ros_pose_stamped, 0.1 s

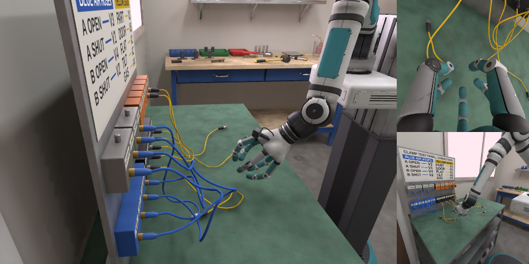R 502 355 89, 66 -13 -74, -41 -89 -21, 50, tips 0 -33 147, 31 -10 146, 19 26 146, -20 27 146, -31 -10 146. Base. Camera 638 1001 520, 1 -90 -45, -100 -1 1
pose: {position: {x: 0.5020, y: 0.3552, z: 0.0893}, orientation: {x: -0.901, y: 0.236, z: -0.362, w: 0.021}}
gripper: {position: 0.0503}
thumb: {thumb_x: 0.0000, thumb_y: -0.0331, thumb_z: 0.1469}
index: {index_x: 0.0309, index_y: -0.0100, index_z: 0.1464}
middle: {middle_x: 0.0189, middle_y: 0.0264, middle_z: 0.1463}
ring: {ring_x: -0.0200, ring_y: 0.0273, ring_z: 0.1465}
little: {little_x: -0.0313, little_y: -0.0103, little_z: 0.1463}
base: {forward: 0.0000, left: 0.0000, turn_left: 0.000}

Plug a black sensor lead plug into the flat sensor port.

pose: {position: {x: 0.4844, y: 0.3633, z: 0.0881}, orientation: {x: -0.921, y: 0.149, z: -0.355, w: 0.057}}
gripper: {position: 0.0507}
index: {index_x: 0.0305, index_y: -0.0099, index_z: 0.1462}
middle: {middle_x: 0.0188, middle_y: 0.0259, middle_z: 0.1461}
ring: {ring_x: -0.0197, ring_y: 0.0271, ring_z: 0.1463}
little: {little_x: -0.0316, little_y: -0.0103, little_z: 0.1462}
